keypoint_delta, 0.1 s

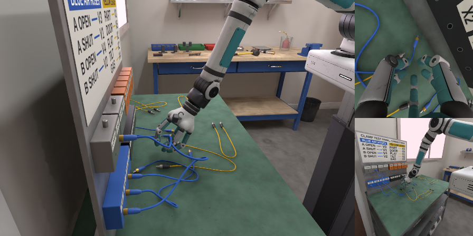R -45 448 685, -58 79 -21, -22 10 97, 35, tips 0 -25 147, 24 -8 147, 16 21 147, -14 20 147, -25 -8 147. Base. Camera 520, 0 45 90, 100 -1 0

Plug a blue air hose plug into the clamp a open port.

R506501502499506524515506494t500505497i494502497m496495497r504495496l505501497 B500500500
